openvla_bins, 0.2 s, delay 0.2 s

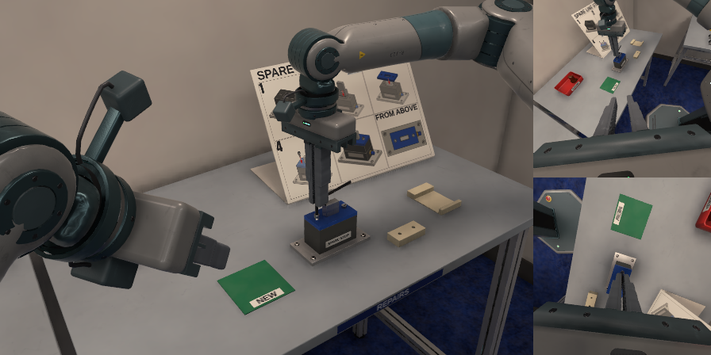R 93 35 885, 7 87 49, -65 -34 68, 4. L -64 75 498, 33 29 90, 91 16 -39, 24. Base. Camera 586, -5 -87 -49

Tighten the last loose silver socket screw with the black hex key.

128 129 126 133 204 171 0 128 128 128 128 128 128 48 128 128 128
